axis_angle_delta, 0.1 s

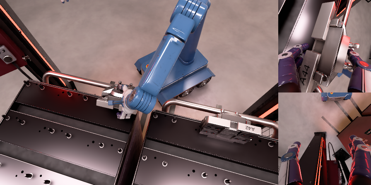R 660 -225 189, 0 0 -100, 0 100 0, 126, tips 0 -75 146, 12 74 147, -12 74 147. L 657 447 66, 20 -51 -84, -45 -81 38, 99, tips 0 69 146, 12 -49 147, -12 -46 147. Camera 711 801 815, -17 -42 -89, -87 48 -6

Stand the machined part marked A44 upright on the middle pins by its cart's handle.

right position: 0.0 0.0 0.0
left position: 0.0 0.0 0.0; gripper: 9.5; thumb: 0.0 0.0 0.0; index: 0.0 0.4 0.0; middle: 0.0 0.5 0.0
